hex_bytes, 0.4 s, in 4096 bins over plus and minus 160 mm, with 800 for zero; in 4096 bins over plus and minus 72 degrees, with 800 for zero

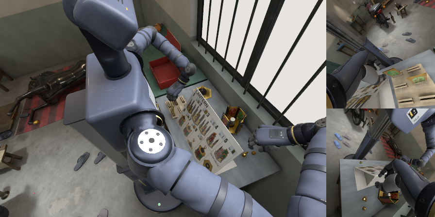R 277 609 231, -4 100 6, -93 -6 35, 7, tips 15 31 125, 16 62 125, 6 43 74, -10 40 66, -21 39 60. L -40 763 648, -6 100 -3, 88 6 47, 11, tips 15 -29 125, 15 -65 126, 7 -43 74, -10 -40 66, -21 -39 60. Base. Camera 1733, -11 79 60, 99 14 0

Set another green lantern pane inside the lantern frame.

800800800800800800ED580080080080080080080080080080080080080080080082277E88480780480BE34800800800800800800800800800800800800800800800800800800
